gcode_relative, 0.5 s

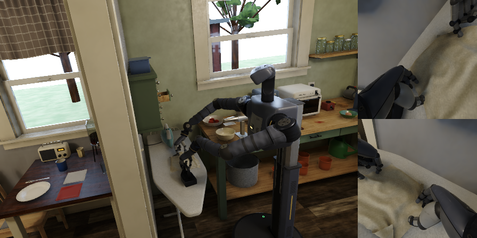R 528 -402 894, -6 34 -94, 99 17 -1, 24, tips 17 18 125, 15 72 125, 7 44 74, -10 40 66, -21 39 59. L 536 -198 895, 3 12 -99, -98 21 -1, 20, tips 15 -24 124, 14 -74 126, 6 -44 74, -10 -40 66, -22 -39 59. Camera 763 1163 1794, -14 -92 -36, -98 19 -10

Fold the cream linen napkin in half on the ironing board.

T1 G91 G1 X0.1 Y0.1 Z0.0 A0.0 B0.0 C0.0 S4.2
T1 M100 (thumb) 1.3 10.0 -2.4
T1 M100 (index) 1.5 -10.6 -1.7
T1 M100 (middle) 0.0 0.0 -3.1
T1 M100 (ring) 0.0 0.0 -3.1
T1 M100 (little) 0.9 -0.5 -3.1
T2 G91 G1 X0.0 Y0.1 Z0.0 A0.0 B0.0 C0.0 S2.0
T2 M100 (thumb) 1.3 -9.0 -2.2
T2 M100 (index) 1.7 8.0 -2.7
T2 M100 (middle) 0.1 0.1 -4.4
T2 M100 (ring) 0.0 -0.1 -3.0
T2 M100 (little) 1.3 -0.2 -3.3
